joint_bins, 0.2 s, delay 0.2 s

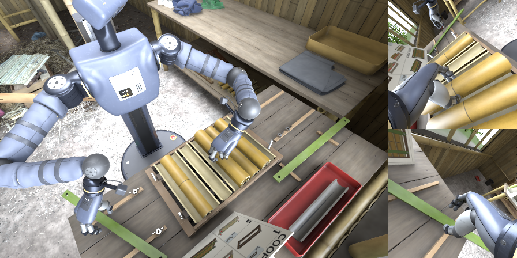R joints 78 56 -81 118 50 -111 116, 496 -305 847, 0 0 -100, 49 -87 0, 47, tips 15 16 124, 23 78 125, 6 78 125, -10 40 66, -22 39 60. L joints 58 43 -46 95 94 -84 -44, 523 169 862, 0 0 -100, -7 100 0, 42, tips 15 -18 124, 24 -75 125, 7 -75 125, -9 -40 60, -21 -39 54. Torso joints 575. Base. Camera 840 -104 1552, -55 29 -79, 54 84 -7

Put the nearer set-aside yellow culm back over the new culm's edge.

128 128 128 128 128 128 128 125 128 128 128 128 128 128 128 128 128 128 128 128 128 128 128 138 109 115 126 116 136 143 73 128 128 128 128 128 128 128 128 128 127 127 127 128 128 128 128 128 128 128
